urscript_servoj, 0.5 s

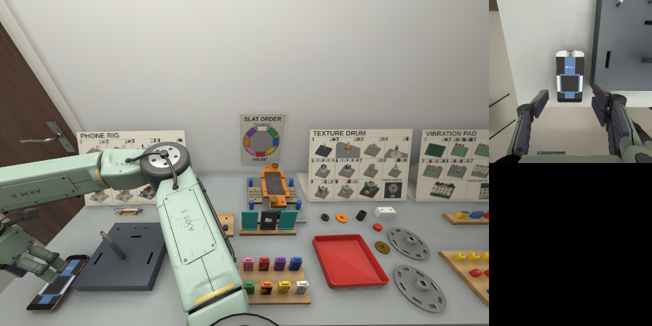R joints -22 106 -88 91 -74 92 113, 422 507 101, 0 0 -100, 1 -100 0, 75. Torso joints 612. Base. Head 0 36. Camera 244 0 558, 81 0 -59, 0 -100 0
servoj([-0.3895, 1.8456, -1.5440, 1.5823, -1.2960, 1.5973, 1.9677])
rq_move(96)
set_torso([0.612])
set_base([0.000, 0.000, 0.0000])
set_head([0.0009, 0.6285])

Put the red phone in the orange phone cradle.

servoj([-0.3862, 1.8270, -1.5638, 1.5953, -1.3155, 1.5728, 1.9733])
set_head([0.0024, 0.6287])
